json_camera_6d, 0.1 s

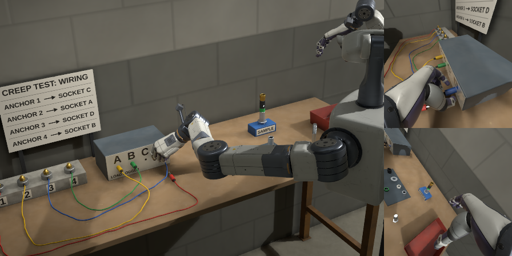R 554 -283 1999, 4 89 45, -79 -25 56, 96, tips 15 -12 123, 21 106 124, 4 106 125, -13 107 122, -28 104 102. L -121 109 1953, -20 58 79, 89 -24 40, 19, tips 15 -23 124, 15 -71 125, 7 -43 74, -10 -40 66, -21 -39 59. Base. Camera 1022, -4 -89 -45
{"right": {"position": [0.554, -0.283, 1.999], "rotation": [-0.615, 0.375, -0.694, -0.788, -0.246, 0.565], "gripper": 0.096, "thumb": [0.015, -0.012, 0.123], "index": [0.021, 0.106, 0.124], "middle": [0.004, 0.106, 0.125], "ring": [-0.013, 0.107, 0.122], "little": [-0.028, 0.104, 0.102]}, "left": {"position": [-0.121, 0.109, 1.953], "rotation": [-0.418, -0.778, 0.468, 0.887, -0.238, 0.396], "gripper": 0.019, "thumb": [0.015, -0.023, 0.124], "index": [0.015, -0.071, 0.125], "middle": [0.007, -0.043, 0.074], "ring": [-0.010, -0.040, 0.066], "little": [-0.021, -0.039, 0.059]}, "base": [0.000, 0.000, 0.000]}

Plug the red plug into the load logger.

{"right": {"position": [0.554, -0.283, 1.999], "rotation": [-0.615, 0.375, -0.694, -0.788, -0.246, 0.565], "gripper": 0.096, "thumb": [0.015, -0.012, 0.123], "index": [0.021, 0.106, 0.124], "middle": [0.004, 0.106, 0.125], "ring": [-0.013, 0.107, 0.122], "little": [-0.028, 0.104, 0.102]}, "left": {"position": [-0.118, 0.105, 1.945], "rotation": [-0.415, -0.779, 0.470, 0.889, -0.237, 0.392], "gripper": 0.019, "thumb": [0.015, -0.023, 0.124], "index": [0.015, -0.071, 0.125], "middle": [0.007, -0.043, 0.073], "ring": [-0.010, -0.040, 0.066], "little": [-0.021, -0.039, 0.059]}, "base": [0.000, 0.000, -0.001]}
